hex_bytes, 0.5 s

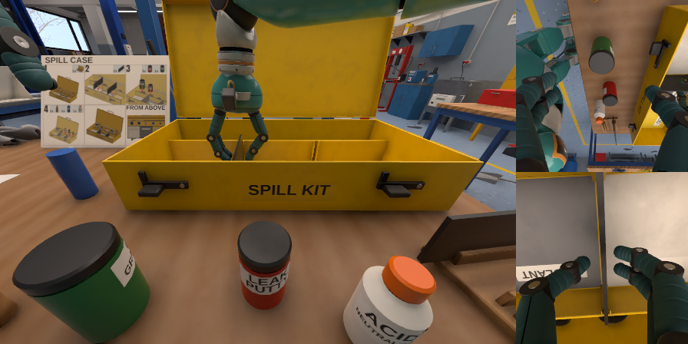R -42 148 331, -4 100 0, -100 -4 0, 28, tips 0 -23 145, 12 22 146, -12 22 147. L -179 -3 90, 26 97 -2, 9 0 100, 104, tips 0 62 145, 12 -60 146, -12 -60 146. Base. Head 0 30. Camera 1066, 0 50 87, 100 0 0

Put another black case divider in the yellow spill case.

89876745586B8088DEC7D8008008008008008008008008008008008008008008002B1800800800800800800800800800800800800800800
